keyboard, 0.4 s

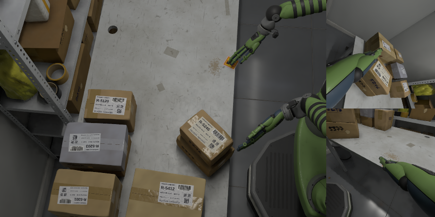R 353 1723 986, 21 91 -36, -97 15 -17, 32, tips 62 122 84, 27 162 112, 4 175 118. L 223 1454 591, -90 19 39, 30 -36 88, 31, tips 63 -122 85, 27 -162 112, 4 -174 118. Camera 1736, -5 92 40, 100 6 0

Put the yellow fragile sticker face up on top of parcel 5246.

R> d5 s3 x3 middle 0 -2 2 L> x1
